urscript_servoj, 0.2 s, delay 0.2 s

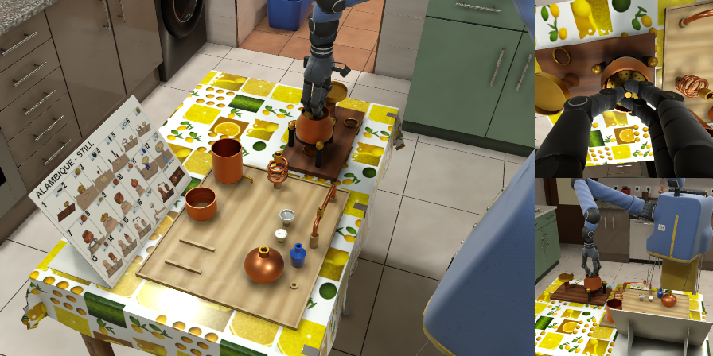R joints 122 34 -125 106 -68 21 56, 759 -206 177, 0 0 -100, -22 98 0, 0, tips 0 -10 176, 15 10 178, -15 5 177. Torso joints 580. Base. Camera -27 792 1046, 52 -53 -67, -71 -71 0
servoj([2.1274, 0.5903, -2.1776, 1.8530, -1.1822, 0.3582, 0.9759])
rq_move(255)
set_thumb([0.000, -0.010, 0.176])
set_index([0.015, 0.010, 0.178])
set_middle([-0.015, 0.005, 0.177])
set_torso([0.580])
set_base([0.000, 0.000, 0.0000])

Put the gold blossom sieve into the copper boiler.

servoj([2.1240, 0.5911, -2.1778, 1.8533, -1.1803, 0.3539, 0.9762])
rq_move(252)
set_thumb([0.000, -0.015, 0.176])
set_index([0.015, 0.014, 0.178])
set_middle([-0.015, 0.013, 0.178])
